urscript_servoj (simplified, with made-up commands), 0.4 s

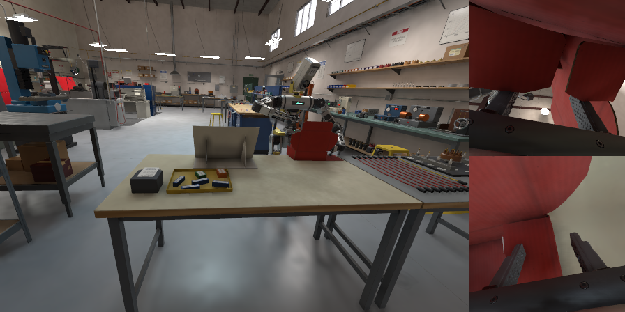R joints 85 39 -111 121 36 -73 97, 454 -123 106, 59 1 -81, 1 -100 0, 68. L joints 17 39 -39 82 143 -57 71, 427 95 83, 19 -98 1, 98 19 0, 72. Torso joints 443. Base. Camera 1845 -714 485, -94 9 -32, 8 100 5
right: servoj([1.4833, 0.6783, -1.9304, 2.1167, 0.6206, -1.2708, 1.6903])
right: rq_move(98)
left: servoj([0.2915, 0.6798, -0.6834, 1.4262, 2.4969, -0.9883, 1.2455])
left: rq_move(88)
set_torso([0.443])
set_base([0.000, 0.000, 0.0000])

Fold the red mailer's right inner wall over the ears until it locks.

right: servoj([1.3904, 0.6214, -1.9845, 2.0232, 0.5123, -1.2077, 1.7442])
right: rq_move(128)
left: servoj([0.2905, 0.6766, -0.6853, 1.4151, 2.4949, -0.9919, 1.2417])
